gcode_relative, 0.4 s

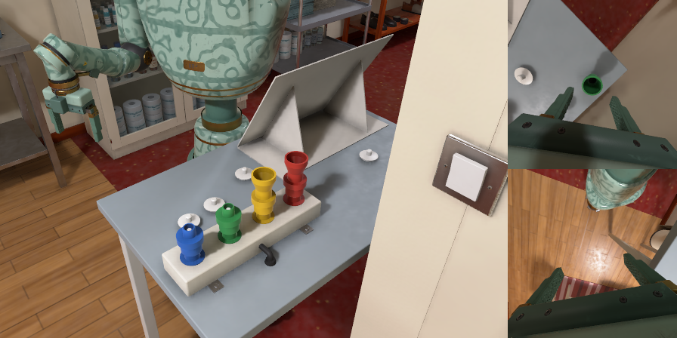R 332 -249 84, 0 0 -100, 0 100 0, 110. L 42 646 113, 0 0 -100, 3 100 0, 67. Base. Camera 1072 511 675, -75 -28 -60, -35 94 -1

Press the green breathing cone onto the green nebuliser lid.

T2 G91 G1 X0.2 Y0.1 Z-11.4 A0.0 B0.0 C0.0 S77.1
